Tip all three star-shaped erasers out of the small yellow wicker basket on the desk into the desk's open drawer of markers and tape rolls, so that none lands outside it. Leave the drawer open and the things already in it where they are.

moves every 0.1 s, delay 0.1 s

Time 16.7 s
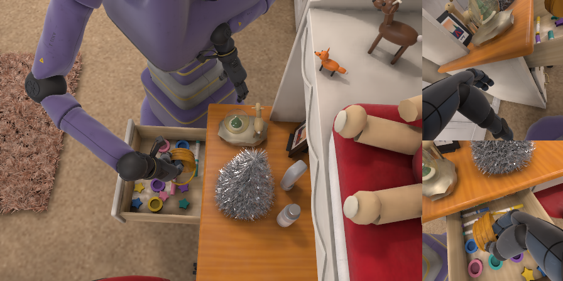C565 R474728345498569572563557447000t517533605i526546606m507546606e402668369 L522737411495600506435492575083t517511604i526408607m507408607e557692484

R500473513482496499500t503521491i500485492m500491496
R499470513482496499500t503524489i500483490m500490495
R499468512483497499500t503525488
R498469511484497499500
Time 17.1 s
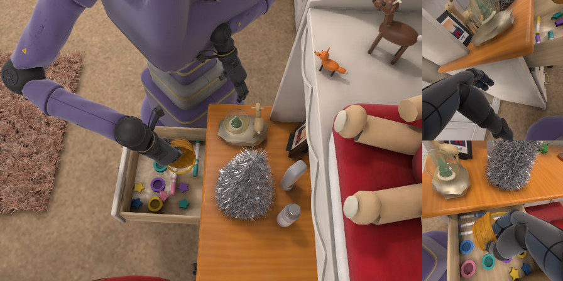C565 R474716350495588547567537436000t517533605i526546606m507546606e389658372 L522737411495600506435492575083t517511604i526408607m507408607e557693484

R498471508484497498500i500482489
R499476504486497498500t503523489i500484490
R499481501489498499500t502517493i500488493m500493496
R499489499493499500500
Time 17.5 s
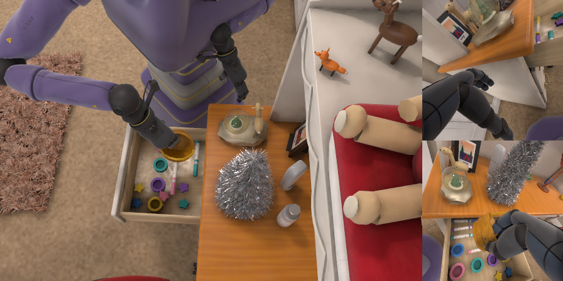C565 R473705352496597526571521432000t517533605i526546606m507546606e384652373 L522737411495600506435492575083t517511604i526408607m507408607e557693484

R499496500
Rm500492496
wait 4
R499499501
hold
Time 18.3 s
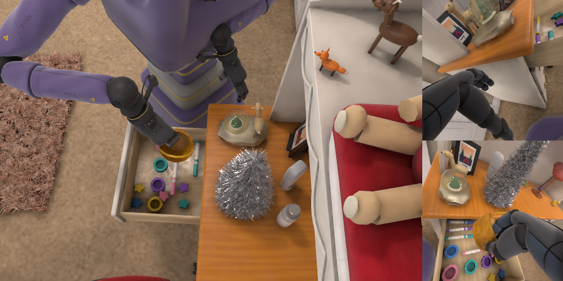C565 R473704351496597522571518432000t517533605i526546606m507546606e384651373 L522737411495600506435492575083t517511604i526408607m507408607e557693484

R500499501
hold
hold
R499493498495499499500
R497488493491498499500
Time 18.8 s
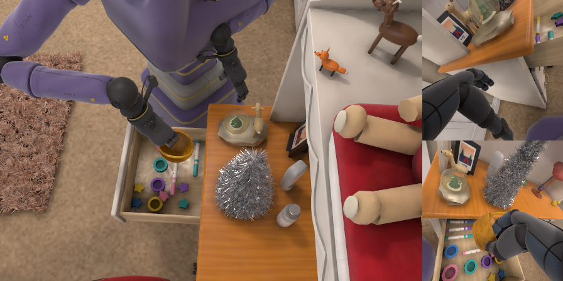C565 R473704351496598521571518432000t517533605i526546606m507546606e384651373 L522737411495600506435492575083t517511604i526408607m507408607e557693484

R496487487487498499500
R496488480484497498500
R498494471483497498500
R500500463483497497500
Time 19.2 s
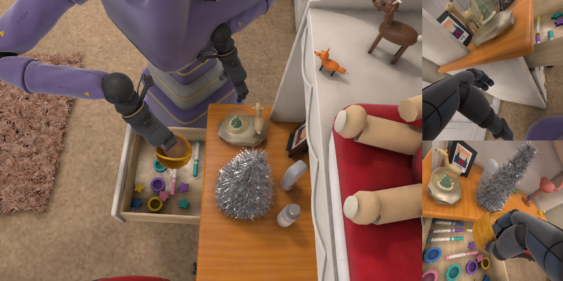C565 R471699342498600500574501433000t517533605i526546606m507546606e382650375 L522737411495600506435492575083t517511604i526408607m507408607e557693484

R505505458483497497500
R510508455483497498500t502518492i500487493
R517508455484498497500t503521490i500485491m500491495
R522508457486498497500t503523489i500483491m500490495
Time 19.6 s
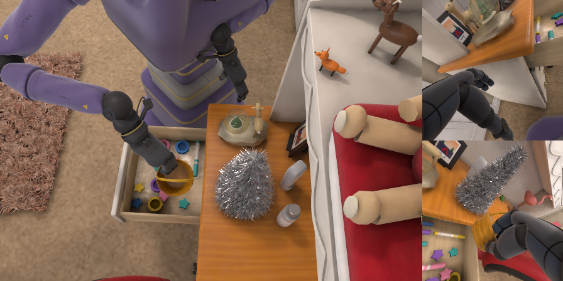C565 R475702322502597475576482438000t517533605i526546606m507546606e387657373 L522737411495600506435492575083t517511604i526408607m507408607e557693484

R527507459488498498500t503525488i500482490m500489494
R531506460489498498500
R534506462490498497500
R535506464490498497500
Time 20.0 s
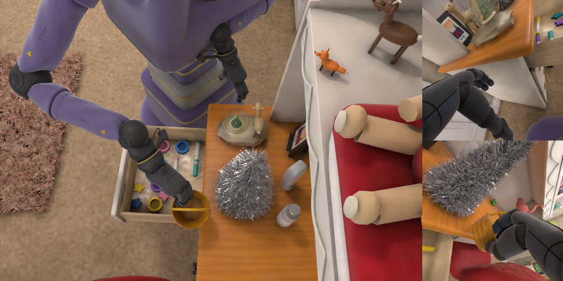C565 R487706303507591459577469445000t517533605i526546606m507546606e402668368 L522737411495600506435492575083t517511604i526408607m507408607e557693484

R535507466491498498500
R535509467492499498500
R531511472493499498500
R524513479494499498500
